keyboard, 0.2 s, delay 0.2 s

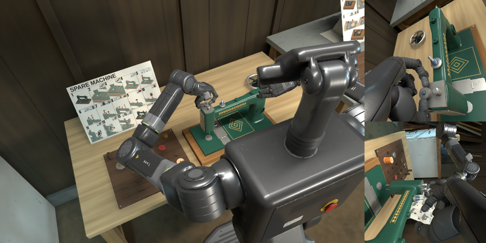R 260 755 793, -54 68 50, -78 -18 -60, 10, tips 15 29 124, 15 64 125, 6 43 75, -10 40 66, -22 39 59. L 34 798 790, 1 100 0, -70 1 -71, 6, tips 10 -31 107, 25 -60 108, 6 -45 70, -9 -41 63, -21 -40 57. Base. Camera 1036, -6 75 66, 100 8 0

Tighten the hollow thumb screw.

L> thumb -4 6 1 index 3 -6 1
